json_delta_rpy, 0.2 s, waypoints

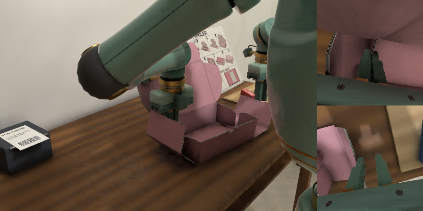R 406 -153 73, 0 0 -100, 18 -98 0, 20. L 370 204 57, 0 0 -100, 16 -99 0, 2. Base. Camera -317 619 463, 81 -44 -38, -48 -88 0

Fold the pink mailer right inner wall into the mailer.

{"right": {"position": {"x": 0.0, "y": 3.6, "z": 5.6}, "rotation": {"roll": 0.1, "pitch": 0.1, "yaw": 0.0}, "grip": 0.19}, "left": {"position": {"x": -0.5, "y": -0.4, "z": -3.2}, "rotation": {"roll": -0.2, "pitch": 0.6, "yaw": -0.2}, "grip": 0.00}}
